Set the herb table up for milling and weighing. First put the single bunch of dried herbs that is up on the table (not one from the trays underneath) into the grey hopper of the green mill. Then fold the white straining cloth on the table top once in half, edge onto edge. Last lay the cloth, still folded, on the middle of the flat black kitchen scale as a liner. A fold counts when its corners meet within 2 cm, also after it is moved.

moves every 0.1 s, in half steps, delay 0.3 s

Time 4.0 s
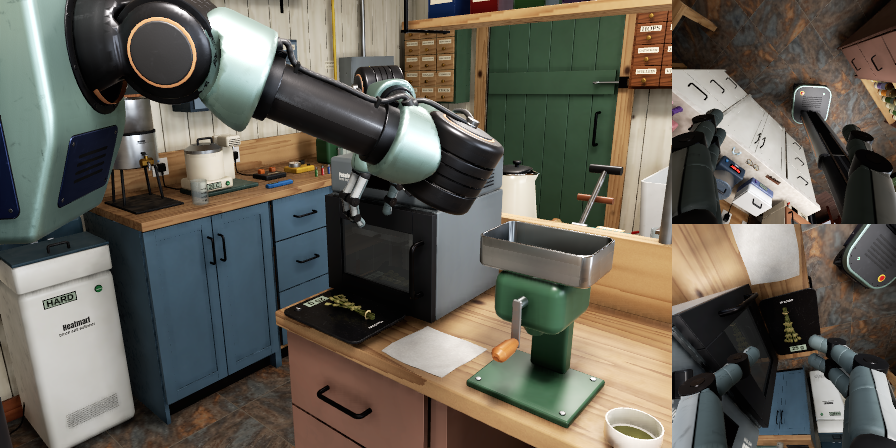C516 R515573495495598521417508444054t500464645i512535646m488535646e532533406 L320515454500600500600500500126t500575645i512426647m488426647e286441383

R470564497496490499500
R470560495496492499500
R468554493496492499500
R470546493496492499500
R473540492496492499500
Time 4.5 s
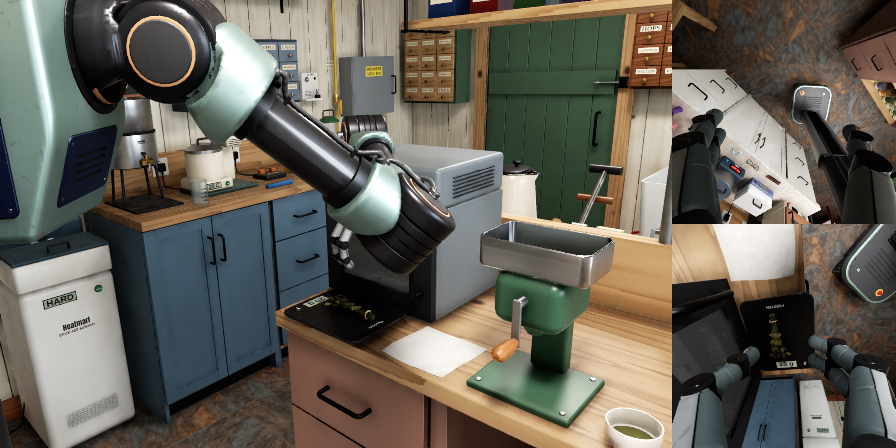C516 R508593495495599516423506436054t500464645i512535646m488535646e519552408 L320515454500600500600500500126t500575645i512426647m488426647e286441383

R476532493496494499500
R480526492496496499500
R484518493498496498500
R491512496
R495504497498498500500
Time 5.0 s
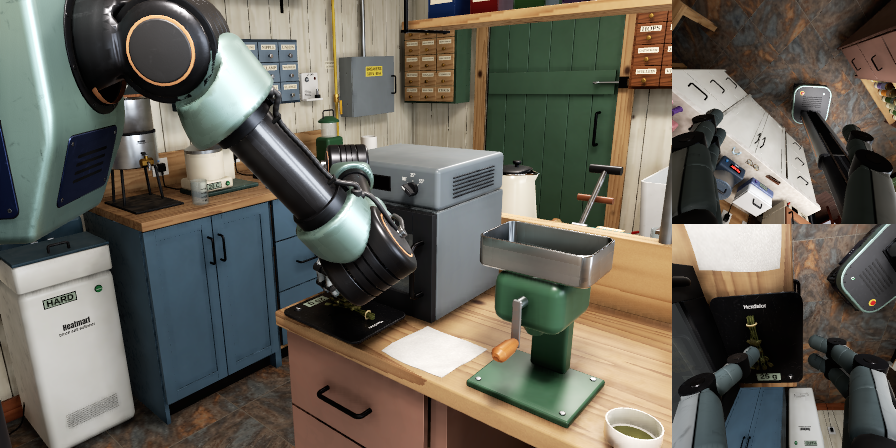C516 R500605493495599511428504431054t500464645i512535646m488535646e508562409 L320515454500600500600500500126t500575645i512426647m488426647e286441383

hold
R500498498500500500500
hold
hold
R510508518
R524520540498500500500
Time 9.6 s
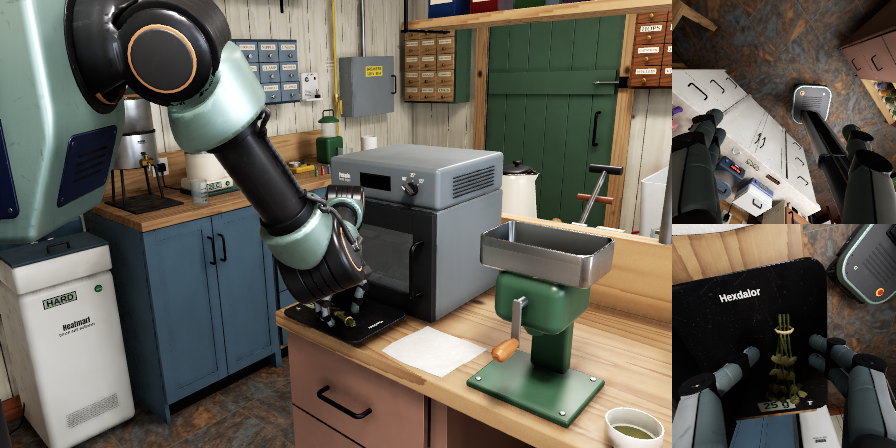C516 R499626503494600507421499439054t500464645i512535647m488535647e493567420 L320515454500600500600500500126t500575645i512426647m488426647e286441383

R502500500
hold
R500498500
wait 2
Rt500504500i500495499m500496500
Rt500505500i500494499m500495500
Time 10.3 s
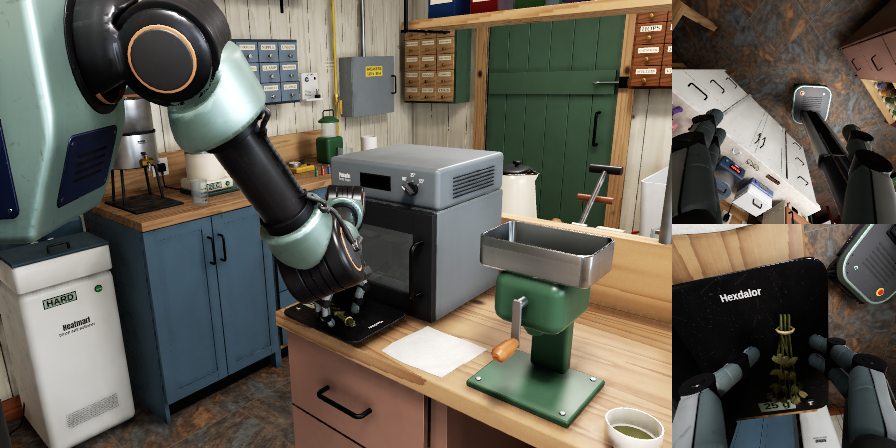C516 R499626503494600507421499439054t500464645i512535647m488535647e493567420 L320515454500600500600500500126t500575645i512426647m488426647e286441383

Rt500505500m500495500
Rt500505500i500495500m500495500
Rt500505500i500496500m500494500
Rt500505500i500496500m500494500
Rt500505500i500495500m500494500
Rt500505500m500494500
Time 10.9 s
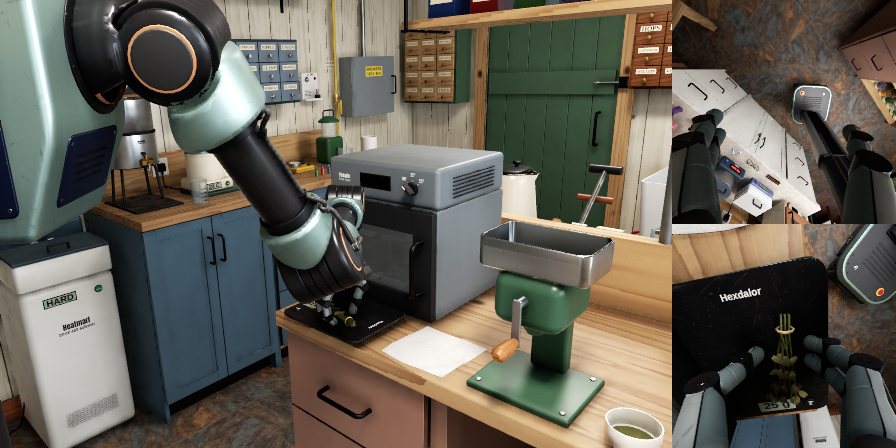C516 R499626503494600507421499439042t500470645i512529646m488530647e493567420 L320515454500600500600500500126t500575645i512426647m488426647e286441383

Rt500505500i500496500m500494500
Rt500505500i500496500m500494500
Rt500501500i500496500m500499499
Rt500499500i500496500
Ri500496500
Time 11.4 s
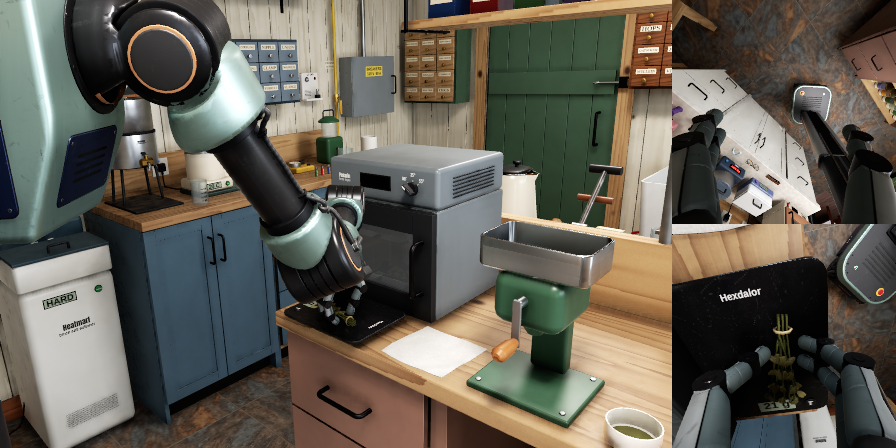C516 R499626503494600507421499439028t500477646i512523646m488522647e493567420 L320515454500600500600500500126t500575645i512426647m488426647e286441383

Ri500496501m500499500
Ri500496500m500500501
Rt500504499i500499500m500499500
Rt500507498i500497498m500496499
Rt500506499i500499499m500497499
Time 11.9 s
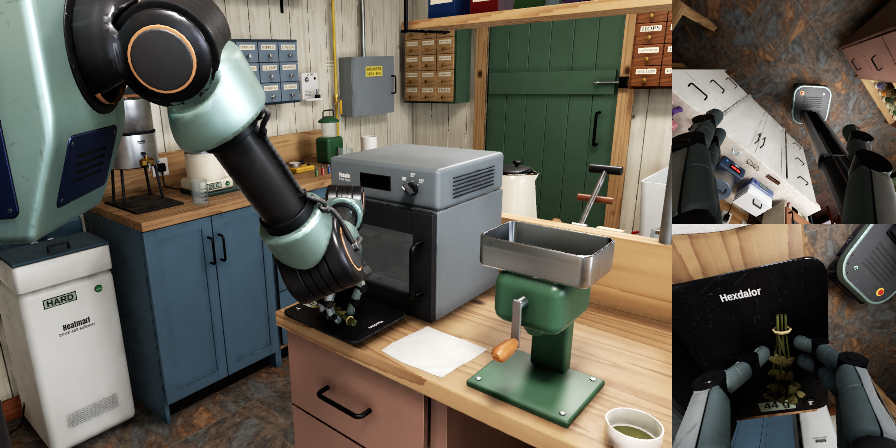C516 R499626503494600507421499439027t500476646i512518647m488522647e493567420 L320515454500600500600500500126t500575645i512426647m488426647e286441383

Ri500497499
Rt500505499i500496499m500497499
Rt500506498i500495498m500496498
hold
Rt500507498i500494498m500494499
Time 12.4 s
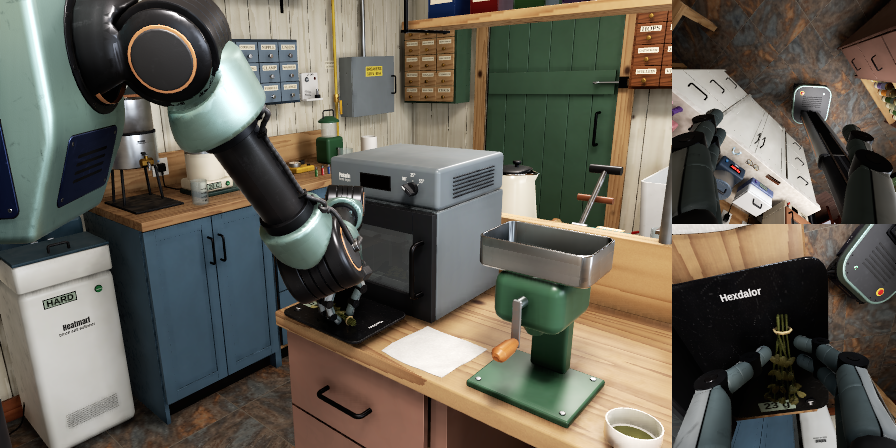C516 R499626503494600507421499439025t500478646i512519647m488521647e493567420 L320515454500600500600500500126t500575645i512426647m488426647e286441383

Rm500494499
R500488498t500507498e499490504 L500488498e502488502
R500472498e499472504 L500470498e502472502
R502458498i500494498e499460504 L501458496e502458500
R502452498e498456502 L501454496e504452499
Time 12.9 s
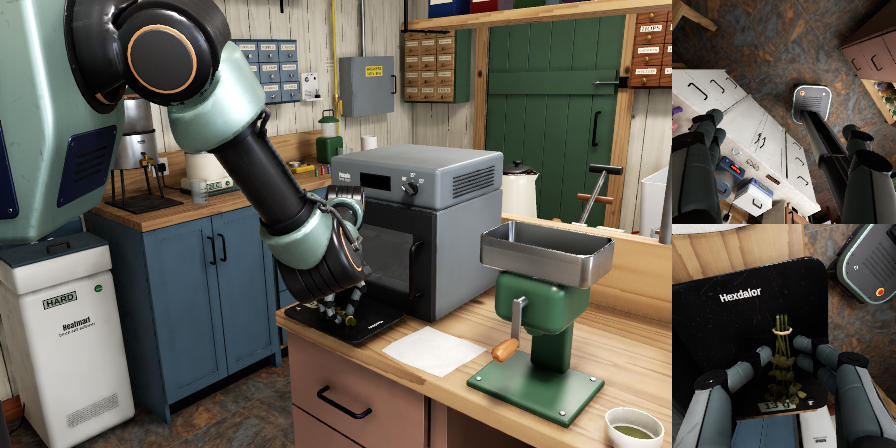C516 R499626503494600507421499439024t500478646i512518646m488521647e493567420 L320515454500600500600500500126t500575645i512426647m488426647e286441383

R501458496t500508497i500493498e498458502 L501458496e500458502
R500468498m500494498e497464503 L500468498e497468505
R500486498 L500488498
Rm500493498
hold
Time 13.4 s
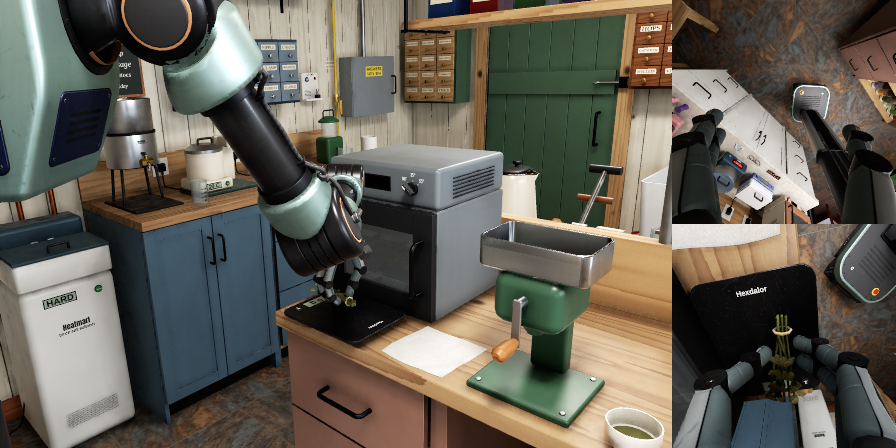C516 R499615503494600507421499439024t500478645i512518646m488521647e493557420 L320504454500600500600500500126t500575645i512426647m488426647e286431383

Rt500509497
Ri500493498
R499494496
R498474490
R498452484
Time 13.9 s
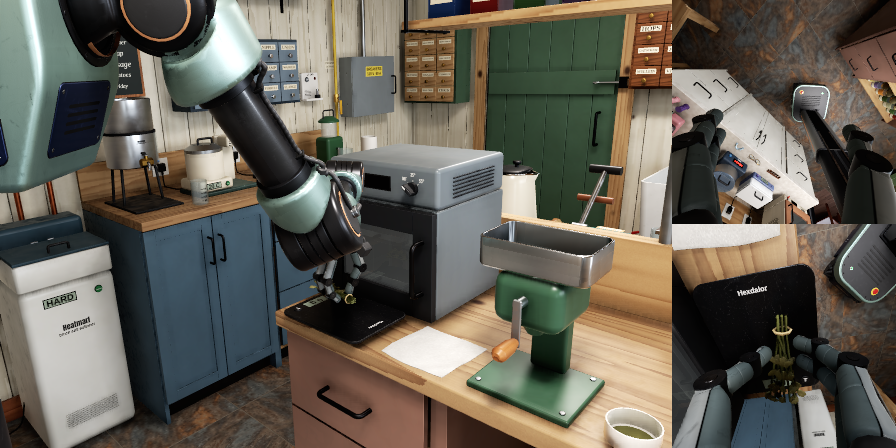C516 R499614504494600507421499439024t500478645i512518646m488521646e493555420 L320503454500600500600500500126t500575645i512426647m488426647e286430383

R509430475
R521418464498498498500
R537418457491496498500
R550420451487496499500
R560426449487496499500
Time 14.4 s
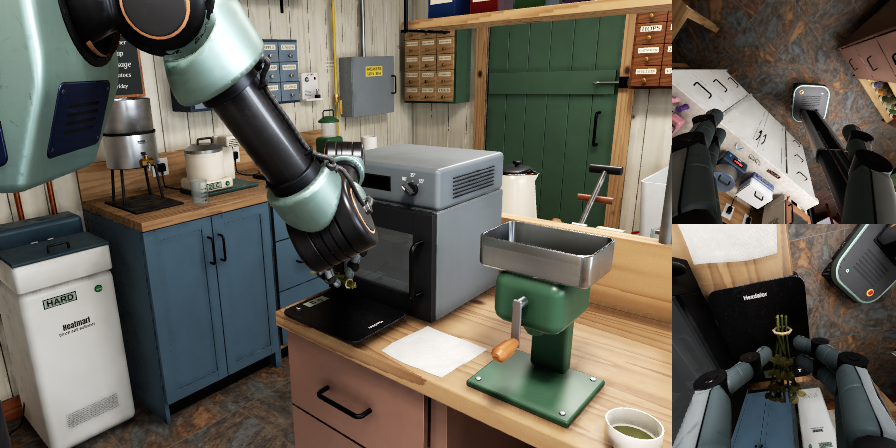C516 R500602500494600507421499439024t500478645i512518646m488521646e497554417 L320503454500600500600500500126t500575645i512426647m488426647e286430383

R566430448489496498500
R566432450489496498500
R566432450489496496500
R567432452489496496500
R569436453487496497500
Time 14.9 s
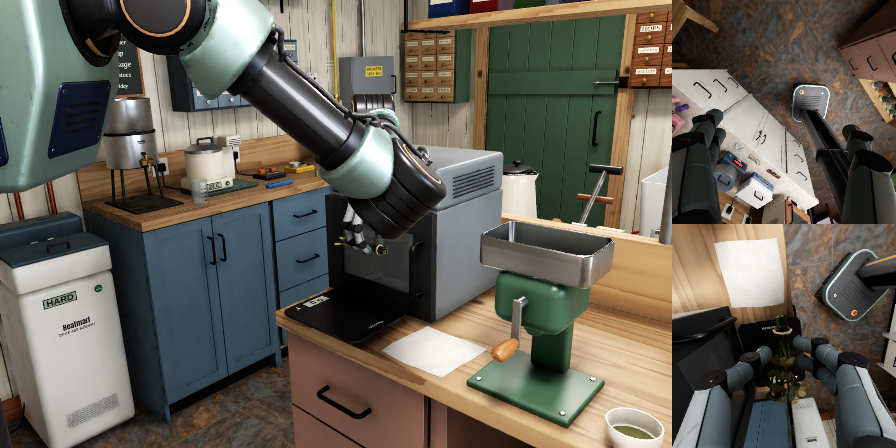C516 R516582486496600497423495436024t500478645i512518646m488521646e517541411 L320503454500600500600500500126t500575645i512426647m488426647e286430383

R576442456485496497500
R582446454485496497500
R585454458487496497500
R590462461487496499500
R593472460489496498500
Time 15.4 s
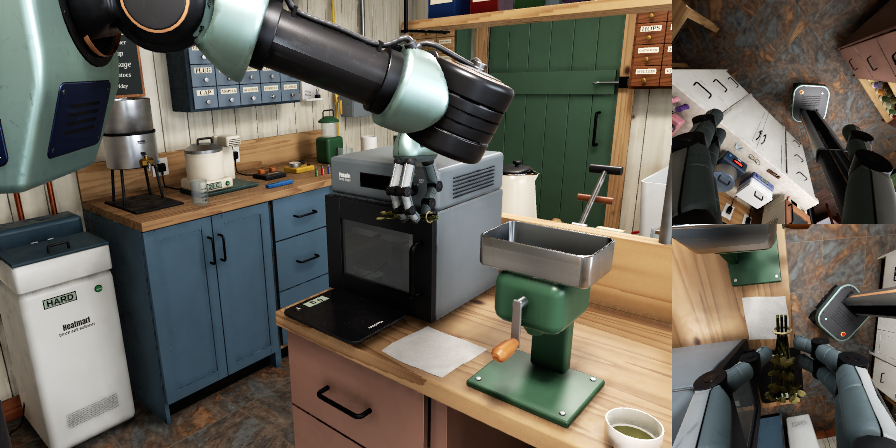C516 R536565474500599484426490434024t500478645i512518646m488521646e534518404 L320503454500600500600500500126t500575645i512426647m488426647e286430383

R597478459489498498500
R593484458489498496500
R594490452489496496500
R585492441487496495500
R572498436484498491500
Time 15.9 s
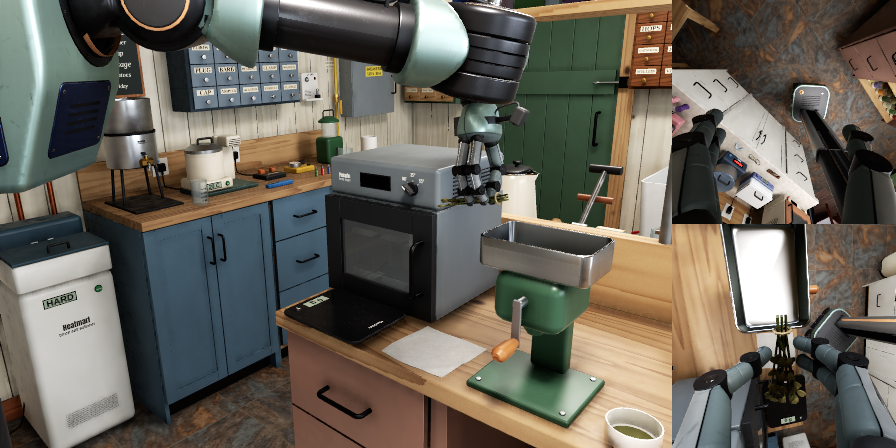C516 R562557463501597474428483433024t500478645i512518646m488521646e539503402 L320503454500600500600500500126t500575645i512426647m488426647e286429383

R545518438482498492500
R517540447482498494500
R496540464487498495500
R487532478493500495500
R488528484495500497500
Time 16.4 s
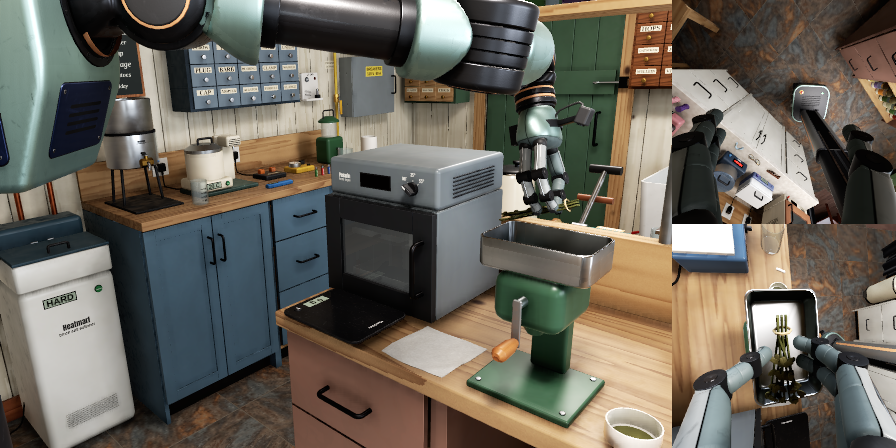C516 R580559448507592460428477434024t500478645i512518646m488521646e539501401 L320503454500600500600500500126t500575645i512426647m488426647e286429383

R493522485
R494512491498500498500
hold
hold
Rt500508498i500491497
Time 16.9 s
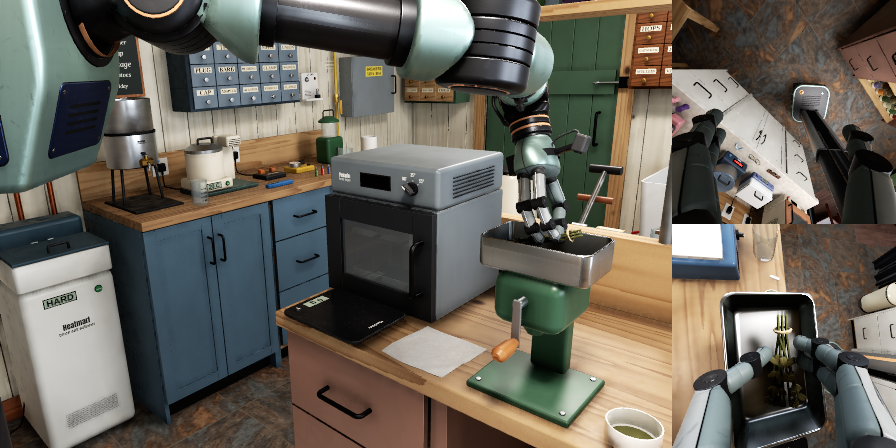C516 R579568443509589455428475435024t500478645i512518646m488521646e540501399 L320503454500600500600500500126t500575645i512426647m488426647e286429383

hold
hold
R497498497
R495498495
hold
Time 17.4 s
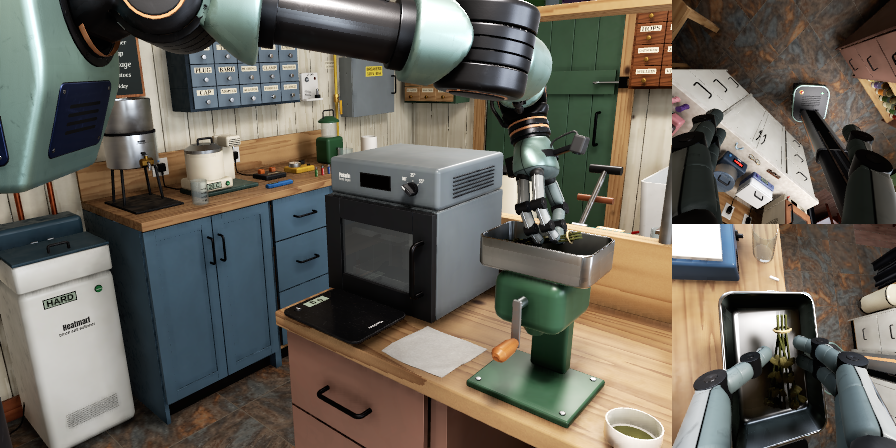C516 R579568443510588454428474436024t500478645i512518646m488521646e539502399 L320503454500600500600500500126t500575645i512426647m488426647e286429383

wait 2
Rt500506498i500494498m500496499
Rt500502500i500498500m500499500
Rt500499500i500501500m500501500
Rt500498500i500502500m500502500
Rt500497500i500504500m500504500
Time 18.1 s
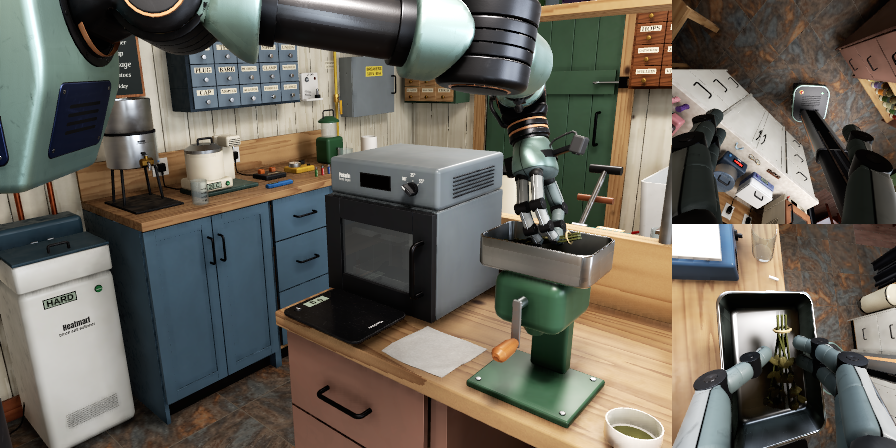C516 R578568443510588454428475436024t500478645i512518646m488521646e540501398 L320503454500600500600500500126t500575645i512426647m488426647e286429383

Rt500497500
Ri500504500
Rt500499500i500504500
R498494500502500500500
R498482509504500501500
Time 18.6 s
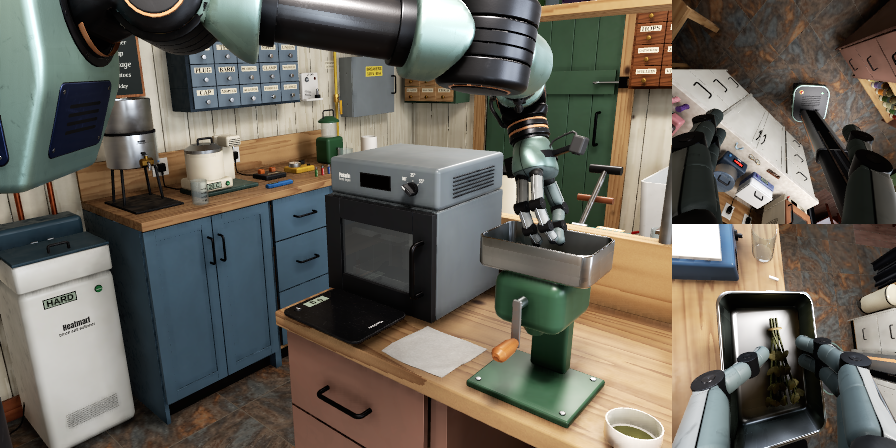C516 R578568443510588454428474436031t500474646i512521647m488524647e540501398 L320503454500600500600500500126t500575645i512426647m488426647e286429383

R496468517506500501500
R487460534510500500500
R471460546515500501500
R447476553515500503500
R425496550515500503500
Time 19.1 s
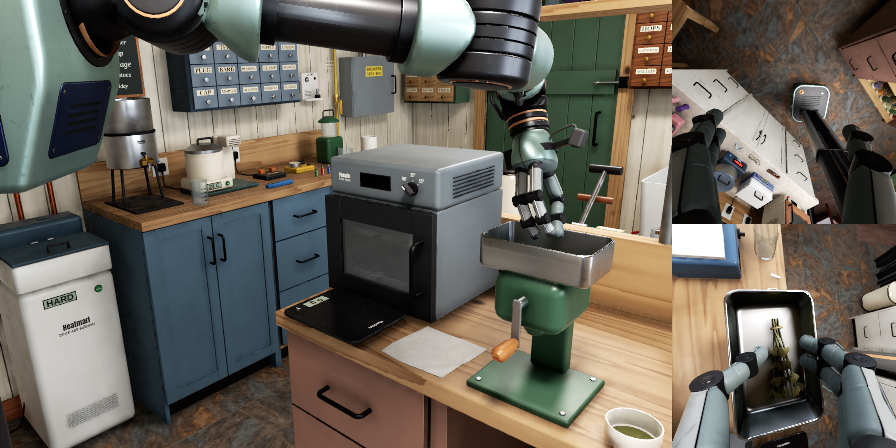C516 R578565445509590457428476435034t500473646i512525647m488525647e540499399 L320503454500600500600500500126t500575645i512426647m488426647e286429383

R414502544513502505500
R408498538512502506500
R405500534513502503500
R404504528513500503500
R407516523513500505500
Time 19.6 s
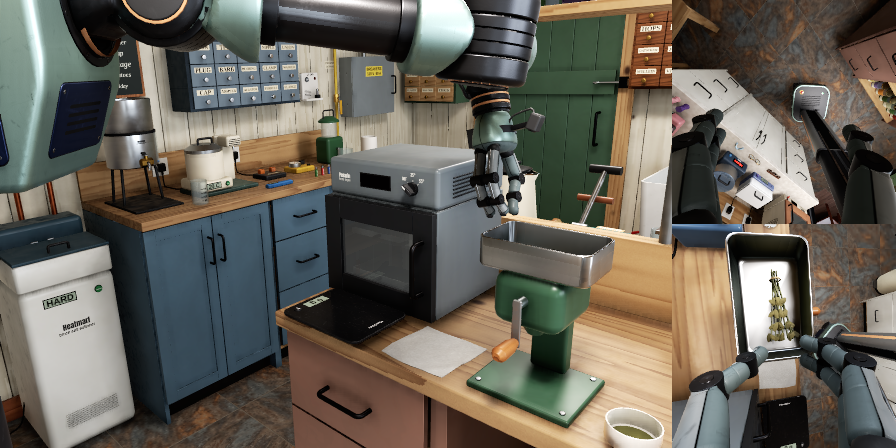C516 R563560459507595468428483433035t500473646i512525647m488525647e540500400 L320503454500600500600500500126t500575645i512426647m488426647e286429383

R416536519513502505500
R433560511515502505500
R452580507515502505500
R473592500515500503500
R487596497513500503500
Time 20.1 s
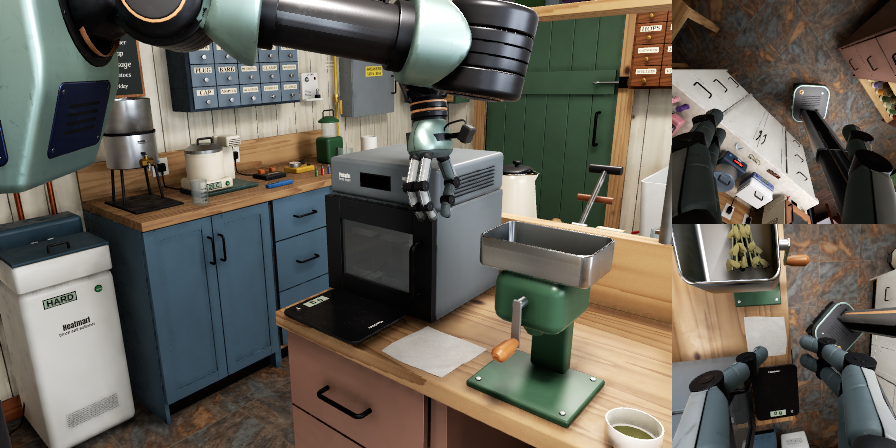C516 R538565467504598480428489431035t500473646i512525647m488525647e539505400 L320503454500600500600500500126t500575645i512426647m488426647e286429383

R494598493513500503500
R499598494513502501500
R499600494513502501500
R499596496511500502500
R499592496508500500500
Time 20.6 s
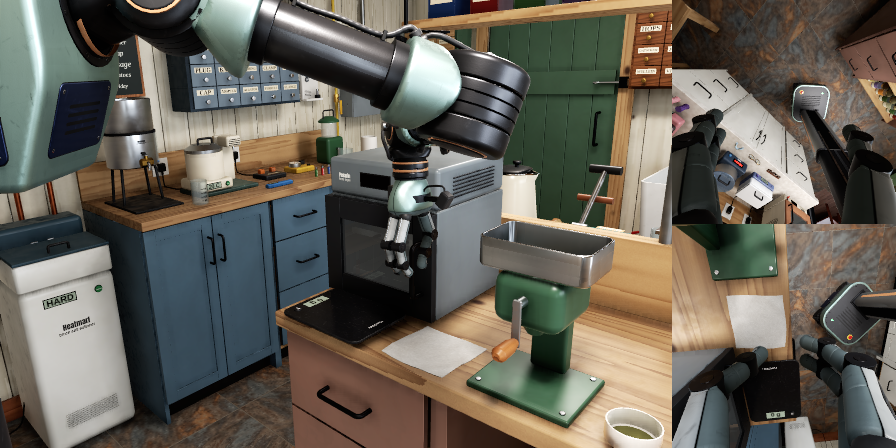C516 R530590468501600493428495431035t500473646i512525647m488525647e535518394 L320503454500600500600500500126t500575645i512426647m488426647e286429383

R498584498
R498566498
R498546498
R500524498
R499506496
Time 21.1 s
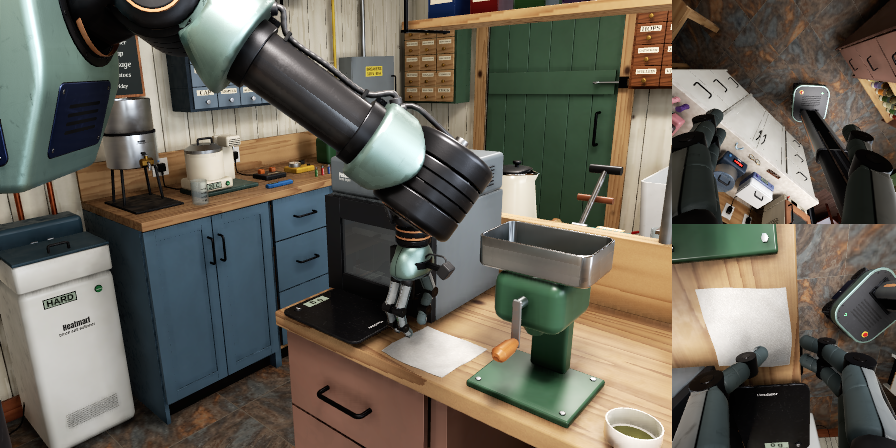C516 R530617468499600501427500431035t500473646i512525647m488525647e523538391 L320503454500600500600500500126t500575645i512426647m488426647e286429383

hold
hold
hold
hold
R502496500
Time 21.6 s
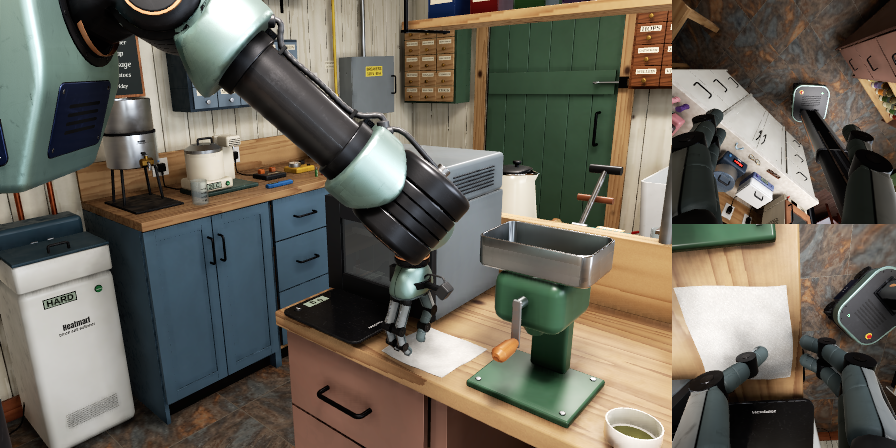C516 R530623468500600501427500431035t500473646i512525647m488525647e519542392 L320503454500600500600500500126t500575645i512426647m488426647e286429383

hold
hold
R500500498t500501500i500499500m500499500
R500508498t500502500i500498500
R500516498t500505499i500496499m500496499
R500518498t500501500i500499500m500499500
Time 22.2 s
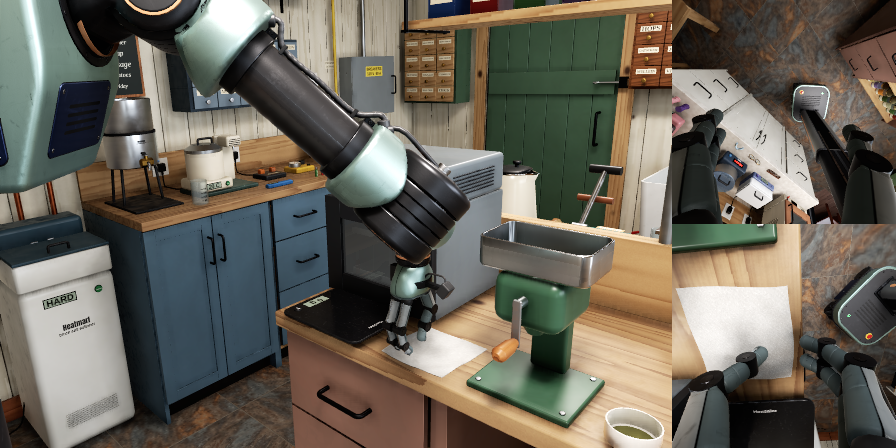C516 R531623468500600501427500431035t500473646i512525647m488525647e519542392 L320503454500600500600500500126t500575645i512426647m488426647e286429383

R500518498498500500500t500504499i500497499m500497499
R499518496t500502500i500497500m500498500
R499518496i500498500m500499500
R500514498t500505498i500496499m500497499
R500510498t500501500i500499500m500500501
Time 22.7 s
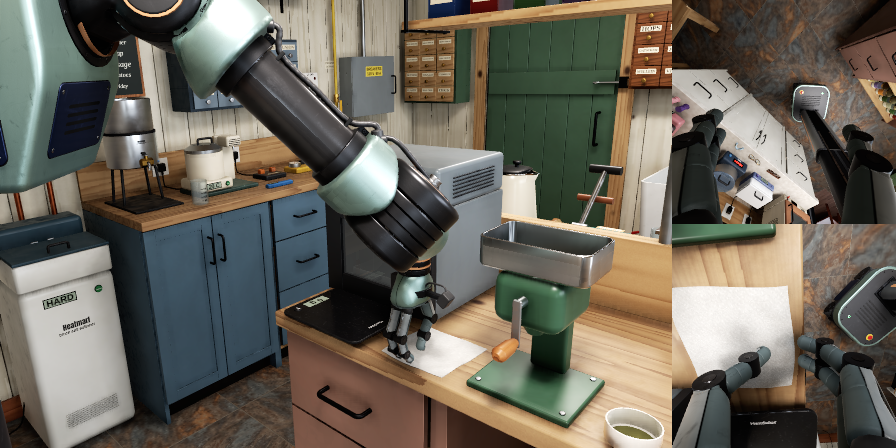C516 R531628468499600500427499431028t500477645i512522646m488523646e517545393 L320503454500600500600500500126t500575645i512426647m488426647e286429383

Rt500503499i500497499m500498499
R500500498t500498501i500501501m500501501
Rt500502500i500498500m500498500
Rt500505499i500496499m500496499
Rt500501501i500497500m500497500
Rt500502502i500497501m500496501
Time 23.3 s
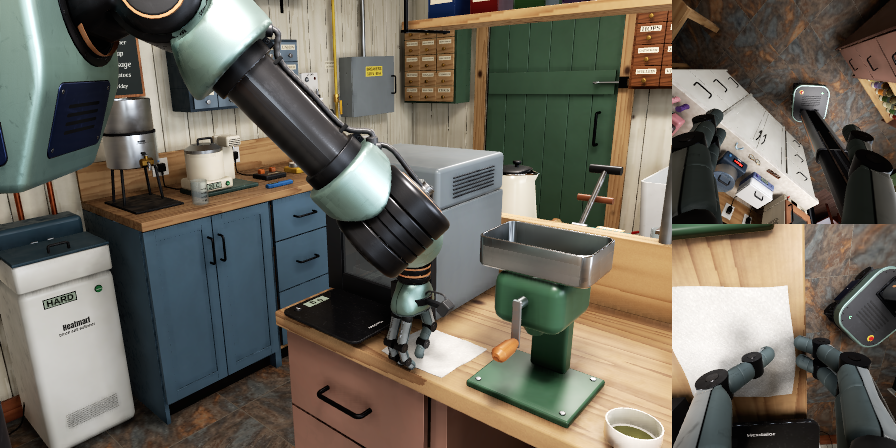C516 R531631468499600500427499431022t500481644i512519646m488520646e514547394 L320503454500600500600500500126t500575645i512426647m488426647e286429383

Rt500502501i500497501
R500502498t500503501i500496501m500496501
Rt500504500i500495500m500495500
Rt500504501i500495500m500494500
R502502498t500504501i500494500m500494500
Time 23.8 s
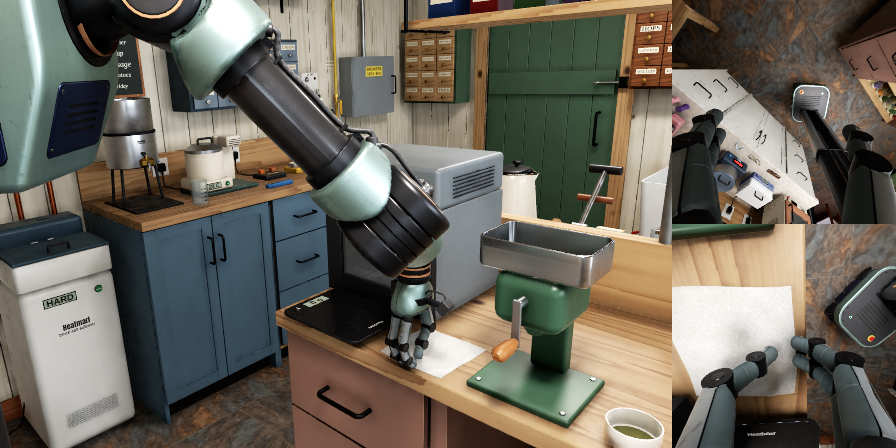C516 R531631468500600500427500431014t500485645i512515647m488517647e514547394 L320503454500600500600500500126t500575645i512426647m488426647e286429383

Rt500504500i500495500m500494500
Rt500505500i500494500m500494500
Rt500506500i500494500m500494500
Ri500494499m500493499
Rt500505500i500494499m500493499
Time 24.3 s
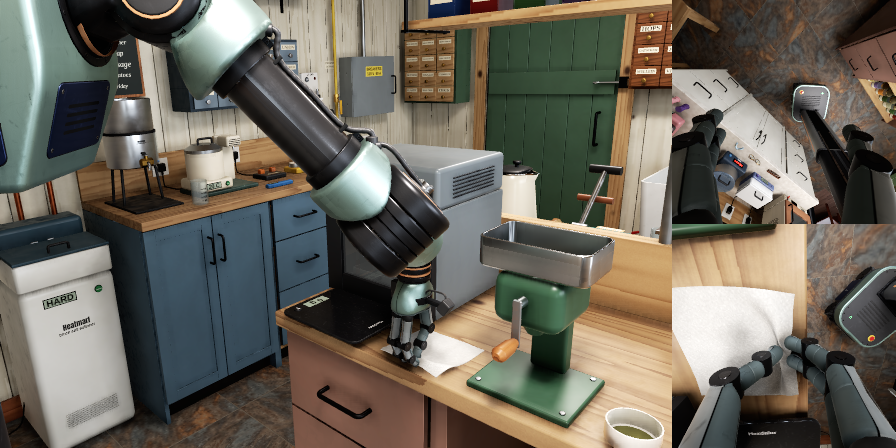C516 R531631468500600500427500431001t500490646i512508647m488510647e514547394 L320503454500600500600500500126t500575645i512426647m488426647e286429383

R499504496t500503498i500496498m500497498
R499504496t500507497i500493497m500494497
Rt500511495i500490496m500491496
R499502496t500512495i500489496
hold
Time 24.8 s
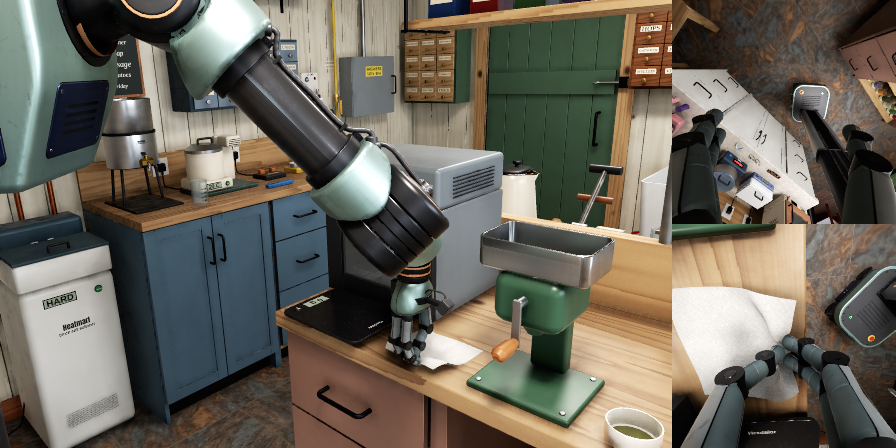C516 R531631468500600500427500431000t500493646i512506648m488506647e515547394 L320503454500600500600500500126t500575645i512426647m488426647e286429383

hold
R491494488m500491496
R483486479
R478480476
R474478475
R476478477
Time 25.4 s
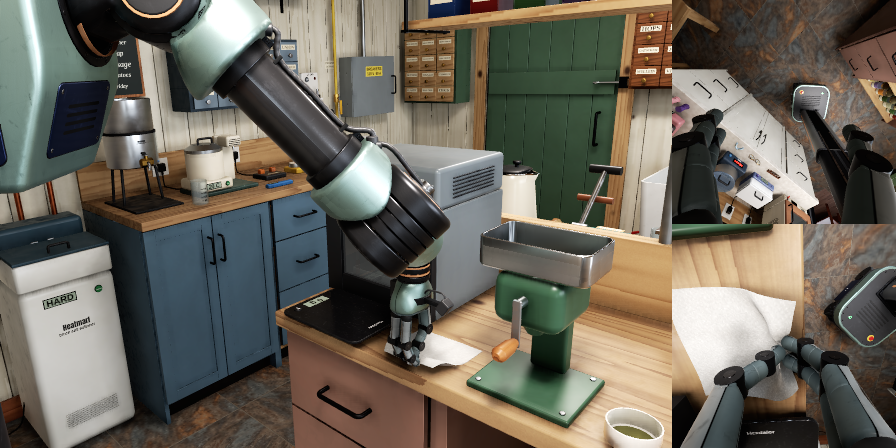C516 R530630467500600500427500431000t500493646i512505648m488505647e515546393 L320503454500600500600500500126t500575645i512426647m488426647e286429383

R481482482
R489490488
hold
hold
hold
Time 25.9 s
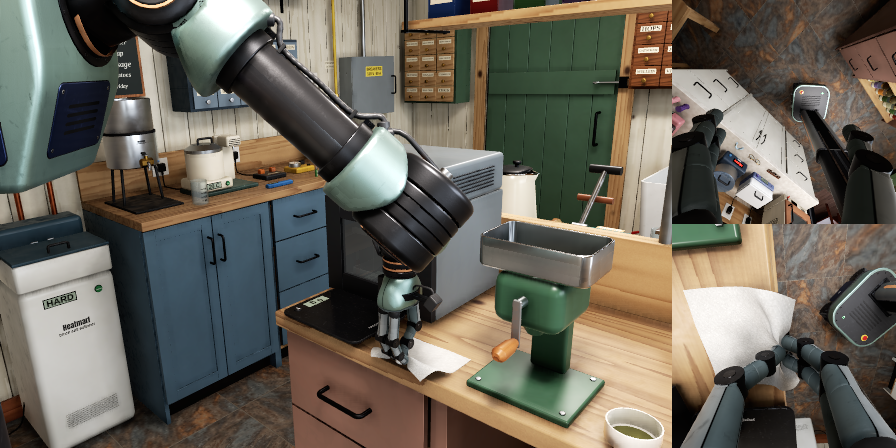C516 R524625461500600500427500431000t500493646i512505648m488505647e519542386 L320503454500600500600500500126t500575645i512426647m488426647e286429383

hold
R508486508500498500500
R519476518
R529472526
R531478530500498500500
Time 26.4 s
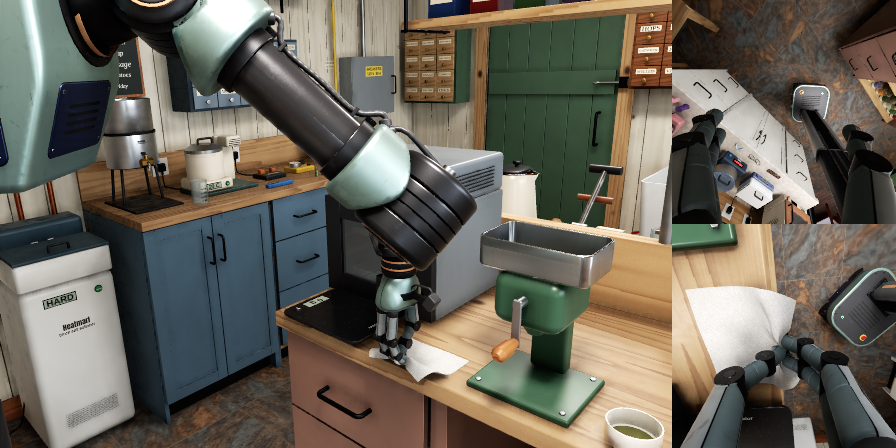C516 R524625461500600500427499431000t500493646i512505648m488505647e519541386 L320503454500600500600500500126t500575645i512426647m488426647e286429383

R534490531
R534504531502498498500
R531518530502498498500
R526526525
R519530518500498500500
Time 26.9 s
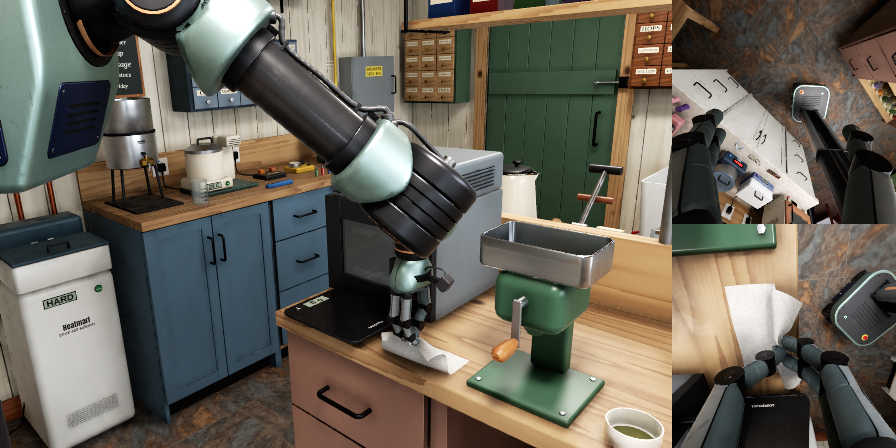C516 R531620468499600499428499430000t500493646i512505648m488505647e521541392 L320503454500600500600500500126t500575645i512426647m488426647e286429383

R511526514
R505514505
R502504500
hold
hold
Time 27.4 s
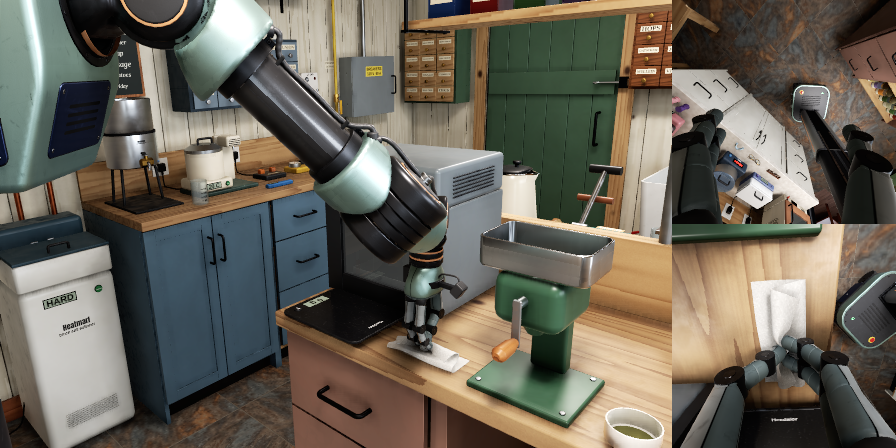C516 R537627475499600500430499429000t500493646i512505648m488505647e515546402 L320503454500600500600500500126t500575645i512426647m488426647e286429383

Rt500511495i500490495
Rt500505497i500496497m500497498
Rt500494499i500507498m500507499
Rt500487499i500514499m500514499
Rt500485500i500515500m500515500
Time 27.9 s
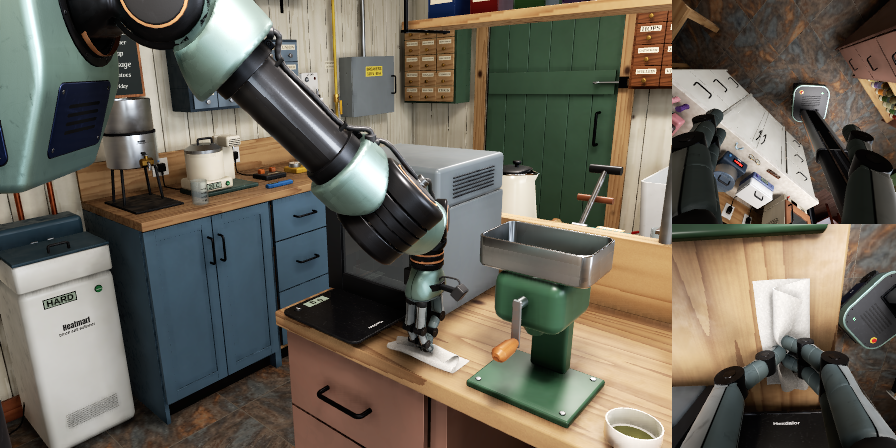C516 R538628475500600500430500429000t500493646i512505648m488505647e514546403 L320503454500600500600500500126t500575645i512426647m488426647e286429383

Ri500511500
Rt500496500i500505500m500505500
Rt500499500
R502498500
R508502506
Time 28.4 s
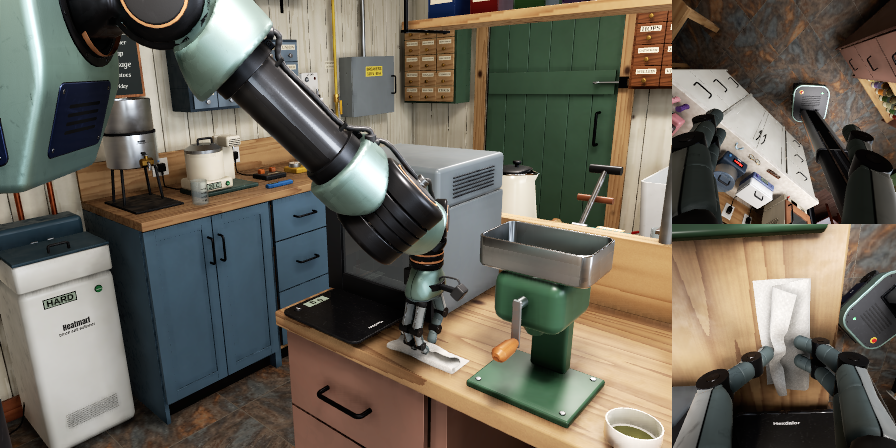C516 R538628475500600500430500429023t500479645i512519647m488519647e514546403 L320503454500600500600500500126t500575645i512426647m488426647e286429383

R513506513
R516506517502500500500
R516504517
R518502516
R518496514
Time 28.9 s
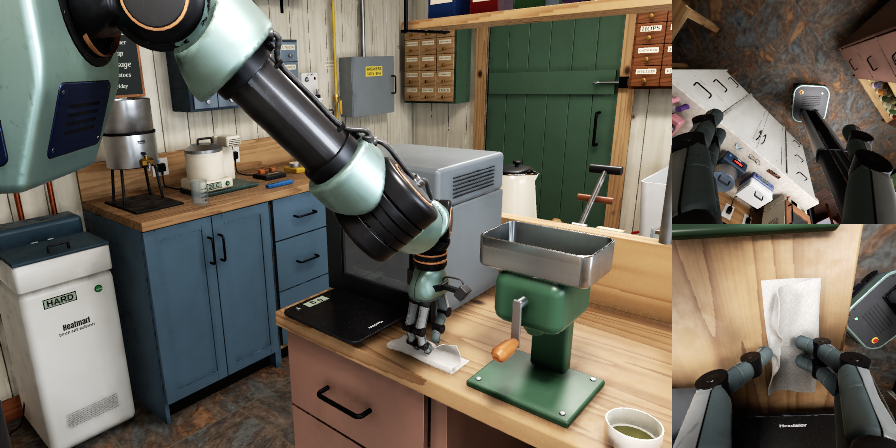C516 R540629477500600500430500429024t500479645i512520647m488520646e513546406 L320503454500600500600500500126t500575645i512426647m488426647e286429383

R510476510500510498500
R500458502500524498500
R489458496502538500500
R480472494502548502500
R474482494502556502500
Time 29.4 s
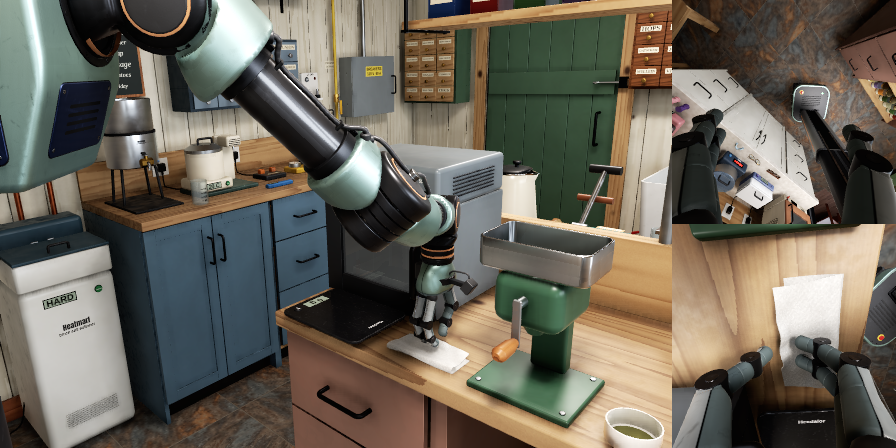C516 R544627482501600500426501433024t500479645i512520647m488520646e513545412 L320503454500600500600500500126t500575645i512426647m488426647e286429383

R470490493502558502500
R466494494502560500500
R466496495502560500500
R469498499502562502500
R478500501502564502500
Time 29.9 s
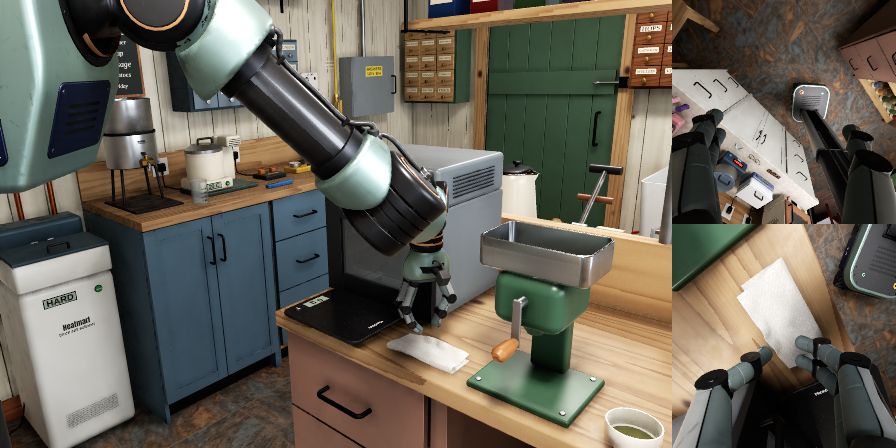C516 R538621480501600502403501475024t500479645i512520647m488520646e515544405 L320503454500600500600500500126t500575645i512426647m488426647e286429383

R482500502500566502500
R482500504500566502500
R483500506500562502500
R485502506500556500500
R486500503500544500500
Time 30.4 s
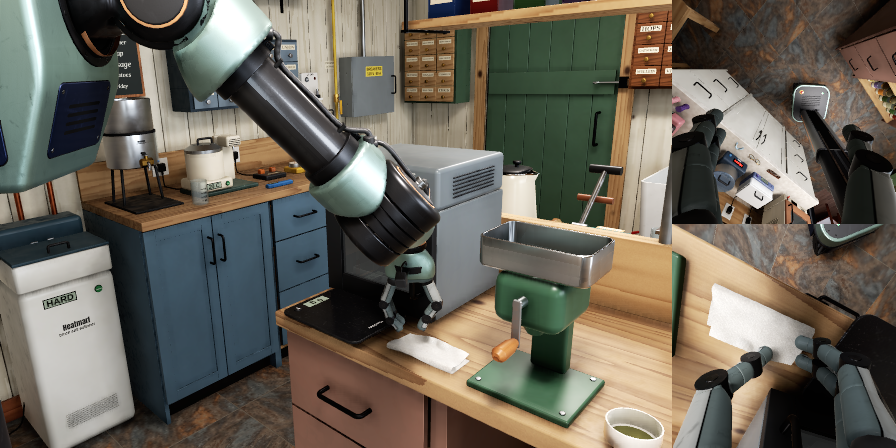C516 R531621481501600502406501534024t500479645i512520647m488520646e514547403 L320503454500600500600500500126t500575645i512426647m488426647e286429383

R490500500502532500500
R496500499502516500500
R498500498500506500500
R500498498
hold
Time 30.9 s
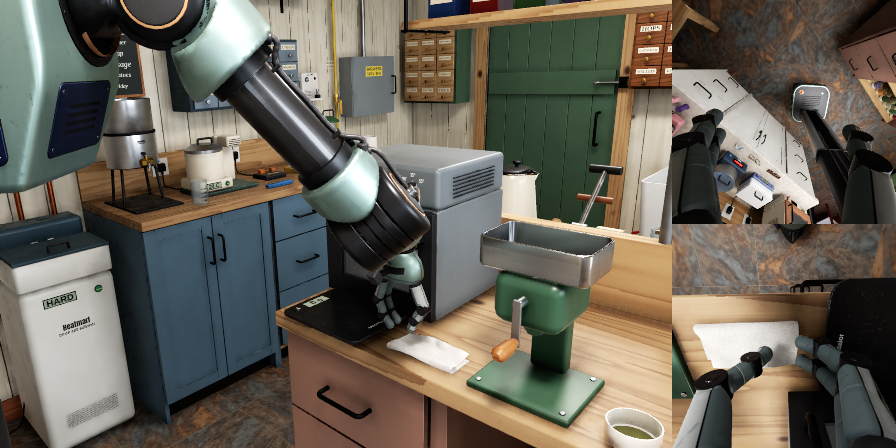C516 R528622482502600502428500569024t500479645i512520647m488520646e511549404 L320503454500600500600500500126t500575645i512426647m488426647e286429383

R500500500
R501514506
R502530510500502500500
R500536508
R499532504502502500500
